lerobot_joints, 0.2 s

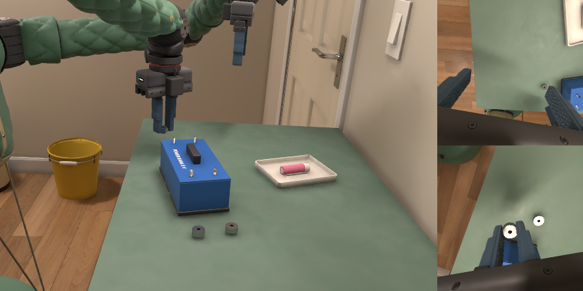R joints -49 146 60 121 117 -70 -64, 612 -68 76, 0 0 -100, 67 74 0, 18. L joints 94 32 -66 98 -82 115 -111, 751 96 208, 0 0 -100, 0 -100 0, 110. Torso joints 454. Camera 811 -984 416, -8 92 -38, 99 11 7
{"right_j1.pos": -49.3, "right_j2.pos": 146.5, "right_j3.pos": 59.7, "right_j4.pos": 121.3, "right_j5.pos": 116.6, "right_j6.pos": -69.8, "right_j7.pos": -63.8, "right_grip.pos": 17, "left_j1.pos": 94.1, "left_j2.pos": 32.1, "left_j3.pos": -65.7, "left_j4.pos": 98.5, "left_j5.pos": -82.5, "left_j6.pos": 115.5, "left_j7.pos": -111.2, "left_grip.pos": 100, "t1.pos": 454.0}

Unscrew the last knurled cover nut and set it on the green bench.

{"right_j1.pos": -50.3, "right_j2.pos": 146.4, "right_j3.pos": 59.5, "right_j4.pos": 121.7, "right_j5.pos": 115.4, "right_j6.pos": -69.3, "right_j7.pos": -54.2, "right_grip.pos": 9, "left_j1.pos": 94.0, "left_j2.pos": 32.1, "left_j3.pos": -65.8, "left_j4.pos": 98.6, "left_j5.pos": -82.6, "left_j6.pos": 115.4, "left_j7.pos": -111.2, "left_grip.pos": 100, "t1.pos": 456.0}
